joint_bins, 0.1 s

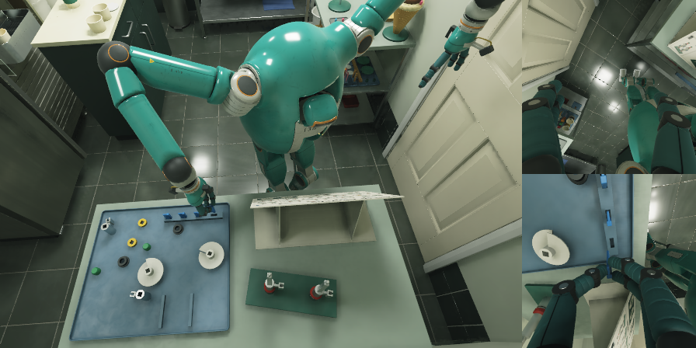R joints 70 141 -98 135 108 -49 -145, 166 -476 118, 9 13 -99, -81 58 0, 0, tips 0 -9 145, 12 6 146, -12 10 146. L joints 9 132 20 115 -43 88 -56, 300 321 360, 0 0 -100, 0 -100 0, 126, tips 0 75 145, 12 -74 147, -12 -74 147. Torso joints 484. Base. Camera 584 -516 939, -44 26 -86, 55 83 -3

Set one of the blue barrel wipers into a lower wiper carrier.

128 130 139 128 133 120 142 0 128 128 128 128 128 128 128 128 128 128 128 128 128 128 128 128 255 128 128 128 128 128 128 128 128 128 128 128 128 128
